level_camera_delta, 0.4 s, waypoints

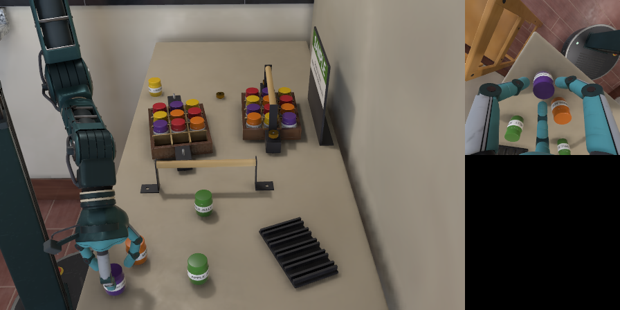R -236 734 644, 0 100 0, -14 0 99, 51, tips 0 -34 153, 29 17 153, -29 17 153. Base. Camera 1632, 0 59 81, 100 1 0

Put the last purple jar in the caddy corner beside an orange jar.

R500506500499500500484t500508500i492495500m508495500 B500500500
